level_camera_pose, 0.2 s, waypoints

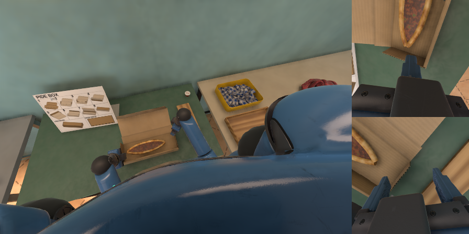R -1 740 315, -18 98 9, 45 0 89, 87. L -313 722 130, -7 94 33, 25 34 -91, 0. Base. Camera 844, 0 88 48, 100 0 0
R500685329482598509545500589087 L422680283493594533525534409000 B500500500

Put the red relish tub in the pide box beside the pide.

R507685336482597513557499582084
